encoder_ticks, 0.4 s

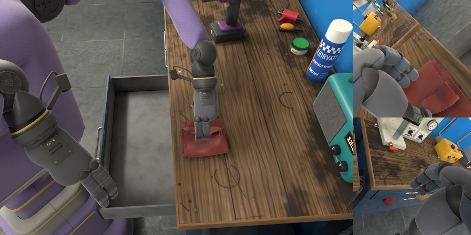R joints 103 0 -87 105 -117 100 -77, 406 80 1109, 0 0 -100, 100 0 0, 83, tips 17 -11 104, 26 92 107, 7 92 107. L joints 3 83 -26 107 110 -27 -48, 409 401 898, 11 -10 -99, -72 68 -15, 44, tips 17 -10 106, 26 -70 107, 7 -70 107. Torso joints 381. Camera 667 19 1585, -39 44 -81, 75 66 -1
3218,2043,1056,3248,716,3186,1170,83,17,-11,104,26,92,107,7,92,107,2081,2998,1753,3260,3301,1741,1497,44,17,-10,106,26,-70,107,7,-70,107,381

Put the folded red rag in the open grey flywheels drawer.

3218,2043,1056,3248,716,3186,1170,83,17,-11,104,26,92,107,7,92,107,2202,2958,1710,3274,3076,1578,1719,44,17,-10,106,26,-71,107,7,-70,107,381
